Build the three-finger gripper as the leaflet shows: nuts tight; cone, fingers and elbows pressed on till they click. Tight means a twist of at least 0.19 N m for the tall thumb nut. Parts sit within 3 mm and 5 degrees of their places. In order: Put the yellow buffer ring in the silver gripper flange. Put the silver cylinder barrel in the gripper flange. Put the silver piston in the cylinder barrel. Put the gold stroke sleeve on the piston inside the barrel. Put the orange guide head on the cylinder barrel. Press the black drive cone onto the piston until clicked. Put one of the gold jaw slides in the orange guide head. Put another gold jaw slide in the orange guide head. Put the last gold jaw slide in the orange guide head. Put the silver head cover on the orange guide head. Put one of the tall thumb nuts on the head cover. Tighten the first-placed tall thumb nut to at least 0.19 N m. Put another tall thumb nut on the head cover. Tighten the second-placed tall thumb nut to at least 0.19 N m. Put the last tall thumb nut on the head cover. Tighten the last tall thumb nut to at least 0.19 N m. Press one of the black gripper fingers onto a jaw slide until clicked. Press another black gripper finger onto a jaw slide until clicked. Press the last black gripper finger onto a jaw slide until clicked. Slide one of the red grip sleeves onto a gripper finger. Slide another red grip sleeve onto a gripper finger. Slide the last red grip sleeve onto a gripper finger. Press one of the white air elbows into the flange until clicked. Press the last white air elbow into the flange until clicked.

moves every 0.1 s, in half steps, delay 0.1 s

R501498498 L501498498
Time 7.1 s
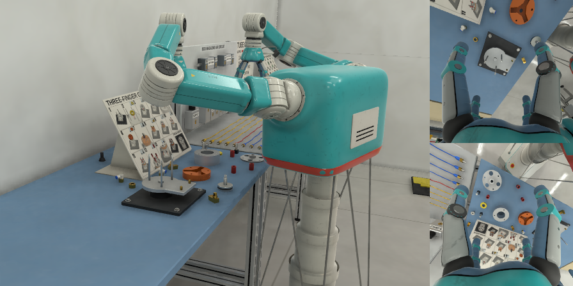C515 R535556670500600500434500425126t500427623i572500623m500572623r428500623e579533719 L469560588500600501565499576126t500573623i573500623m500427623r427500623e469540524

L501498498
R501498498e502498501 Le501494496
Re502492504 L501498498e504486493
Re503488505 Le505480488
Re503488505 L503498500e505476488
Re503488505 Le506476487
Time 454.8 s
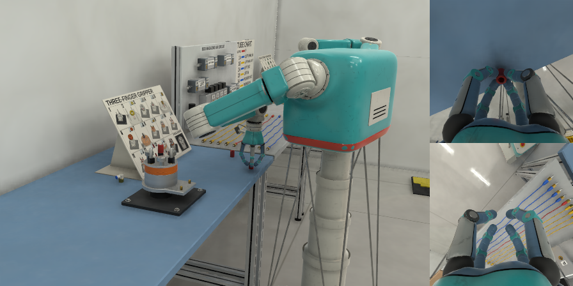C515 R601579745500600501409500541027t500480623i520500623m500520623r480500623e671528759 L536629647499600500509501600014t500515623i515500623m500487623r488500623e492578591

L500470500
L501478498i479500488
L501488498
hold
L500496500
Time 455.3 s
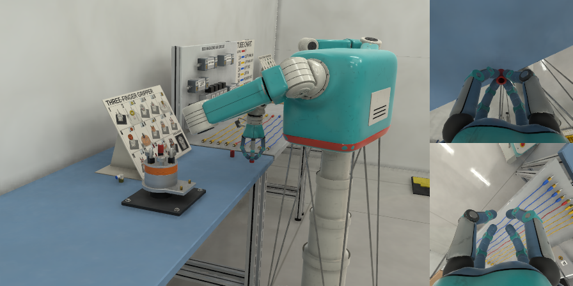C515 R601579745500600501409500541027t500480623i520500623m500520623r480500623e671528759 L537624647499600500509501600011t500513623i513500623m500488623r489500622e491576592

hold
L497492495
L492482488
L480466475
L463450457
L449436440
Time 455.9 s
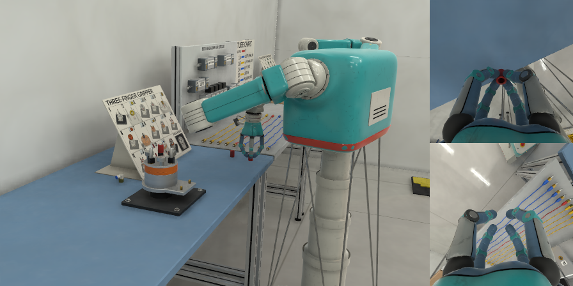C515 R601579745500600501409500541027t500480623i520500623m500520623r480500623e671528759 L534620644499600500509500600011t500513623i513500623m500488623r489500622e489573589

L436428427
L429428417
L427434413
L425440412t500485492m499521487r518500489
L424444411
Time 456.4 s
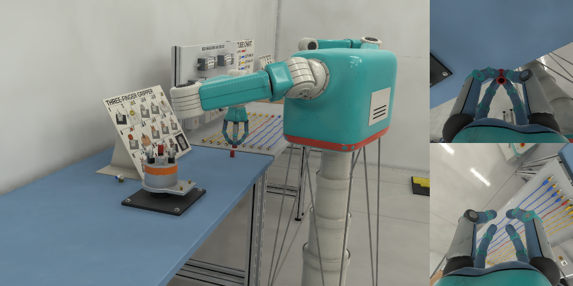C515 R600579745500600500409500541027t500480623i520500623m500520623r480500623e671528759 L517602625499600500509500600011t500513623i513500623m500488623r489500622e483556562

L421448408e547406366
L419454407e563400378
L418460405e576400394
L418464405
L416470404t500485491m499521487
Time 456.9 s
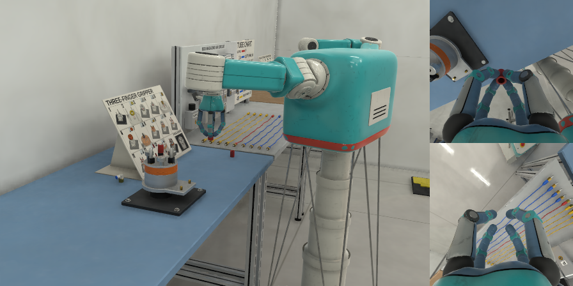C515 R601579745500600500409500541027t500480623i520500623m500520623r480500623e671528759 L494589597499600501509499600011t500513623i513500623m500488623r489500622e502526524

L416478404m499521487
L421488408i479499488m499521487
L429500417i479499488m498521487
L443504435i479499488m498521487
L463506457i479499488m498521487r517499490
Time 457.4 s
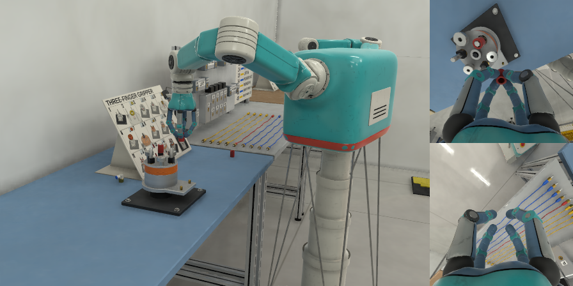C515 R601579745500600501409500541027t500480623i520500623m500520623r480500623e671528759 L475585575499600501509499600011t500513623i513500623m500488623r489500622e514513517

L481504476m498521487r517499490
Lm498521487r517499490
Li479499487m498521487r517499490
Li479499487m498521487r517499490
Li479499487m498521487r517499490
